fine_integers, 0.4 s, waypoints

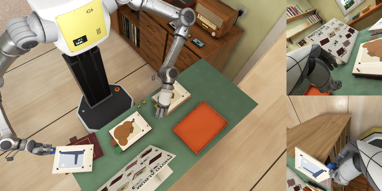R 338 -468 7, 63 77 9, 8 5 -100, 0, tips 17 42 131, 18 60 132, 7 49 68, -11 47 60. L 572 115 118, 22 -26 -94, -61 72 -34, 36, tips 14 -24 134, 26 -76 135, 7 -77 135, -11 -44 71. Base. Camera 851 -246 1108, -38 32 -87, 63 78 1
33756,-46828,684,-14249,4860,-5728,0,1731,4154,13149,1835,6011,13203,686,4872,6757,-1076,4683,6038,57214,11523,11769,-10215,28031,-4898,3612,1423,-2435,13445,2556,-7643,13525,700,-7693,13541,-1070,-4374,7139,0,0,0

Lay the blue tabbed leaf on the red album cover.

33727,-46885,744,-14127,4834,-5757,1710,1483,2777,13375,1636,7385,13423,687,4737,7627,-1076,4583,6638,57200,11588,11777,-10216,28031,-4914,3622,1427,-2403,13451,2604,-7646,13532,700,-7704,13543,-1067,-4377,7050,1,-3,-1
